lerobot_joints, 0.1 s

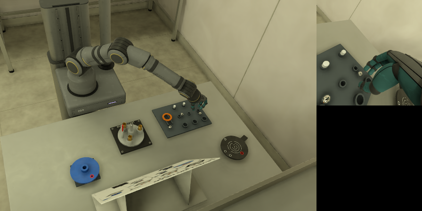R joints -37 47 14 71 27 41 -66, 389 470 72, -1 1 -100, -6 100 1, 26, tips 12 21 104, 20 59 105, 5 59 105. Torso joints 539. Base. Camera 1074 -185 1085, -56 36 -75, 42 90 12
{"j1.pos": -37.0, "j2.pos": 46.7, "j3.pos": 14.4, "j4.pos": 70.7, "j5.pos": 26.8, "j6.pos": 41.1, "j7.pos": -65.7, "grip.pos": 32, "thumb_x.pos": 12.2, "thumb_y.pos": 20.8, "thumb_z.pos": 103.9, "index_x.pos": 20.3, "index_y.pos": 58.8, "index_z.pos": 105.2, "middle_x.pos": 5.0, "middle_y.pos": 59.2, "middle_z.pos": 105.1, "t1.pos": 539.0, "forward.pos": 0.0, "left.pos": 0.0, "turn_left.pos": 0.0}

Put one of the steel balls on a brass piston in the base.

{"j1.pos": -42.4, "j2.pos": 52.2, "j3.pos": 11.6, "j4.pos": 63.7, "j5.pos": 24.8, "j6.pos": 39.0, "j7.pos": -59.3, "grip.pos": 32, "thumb_x.pos": 12.3, "thumb_y.pos": 20.7, "thumb_z.pos": 103.9, "index_x.pos": 20.3, "index_y.pos": 59.4, "index_z.pos": 105.7, "middle_x.pos": 4.9, "middle_y.pos": 59.3, "middle_z.pos": 104.8, "t1.pos": 539.0, "forward.pos": 0.0, "left.pos": -0.1, "turn_left.pos": 0.0}
